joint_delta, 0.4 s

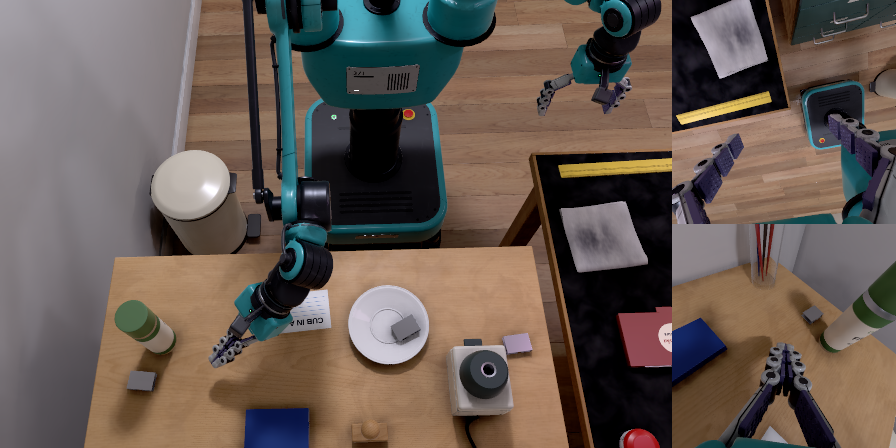R joints -1 58 120 -44 68 64, 815 -326 64, 39 -63 -67, -82 -57 6, 0. L joints 29 1 126 0 90 -29, 358 355 119, 0 0 -100, 0 -100 0, 116. Torso joints 110. Camera 1032 -101 1040, -43 -2 -90, 2 100 -3

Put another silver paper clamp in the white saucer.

R527613422423572636500
